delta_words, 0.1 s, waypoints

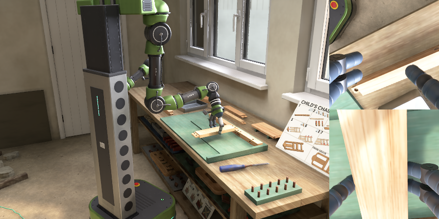R 279 706 1686, 0 100 2, -34 -2 94, 53, tips 0 -39 145, 12 31 146, -12 31 146. L -106 634 2252, -1 100 0, 18 0 98, 51, tips 0 34 145, 12 -34 147, -12 -33 146. Base. Camera 774, -1 32 95, 100 3 0

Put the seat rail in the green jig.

R right 2 down 9 away 1 close 14t500535490i500471490m500471490 L right 0 open 1t500501500i500500500m500500500 B500501501
